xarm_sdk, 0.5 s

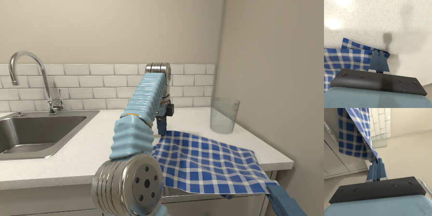R 230 292 952, 21 97 9, -2 -8 100, 3. L 26 590 956, 7 16 -99, 40 90 17, 3. Camera -21 95 1201, 9 95 -29, 100 -9 0
right.set_servo_cartesian([229.9, 292.2, 951.7, 85.1, 0.0, 167.9])
right.set_gripper_position(24)
left.set_servo_cartesian([25.9, 589.7, 956.0, 170.1, 0.0, 156.2])
left.set_gripper_position(27)

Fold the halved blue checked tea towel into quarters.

right.set_servo_cartesian([230.0, 292.1, 951.6, 85.1, 0.0, 167.9])
right.set_gripper_position(0)
left.set_servo_cartesian([17.3, 576.0, 981.0, 170.0, 0.0, 156.2])
left.set_gripper_position(4)
